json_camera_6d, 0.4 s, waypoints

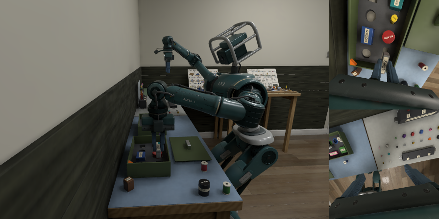R 23 -284 1385, 0 97 26, -7 -26 96, 110. L -23 137 681, 0 97 26, 100 -2 6, 15. Base. Camera 400, 0 -97 -26
{"right": {"position": [0.023, -0.284, 1.385], "rotation": [-0.997, 0.021, -0.069, -0.072, -0.256, 0.964], "gripper": 0.110}, "left": {"position": [-0.023, 0.137, 0.681], "rotation": [-0.064, -0.256, 0.964, 0.998, -0.015, 0.063], "gripper": 0.015}, "base": [0.000, 0.000, 0.000]}

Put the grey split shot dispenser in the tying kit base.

{"right": {"position": [0.023, -0.284, 1.385], "rotation": [-0.997, 0.021, -0.069, -0.072, -0.256, 0.964], "gripper": 0.110}, "left": {"position": [-0.023, 0.164, 0.689], "rotation": [-0.065, -0.257, 0.964, 0.998, -0.016, 0.063], "gripper": 0.007}, "base": [0.000, 0.000, 0.000]}
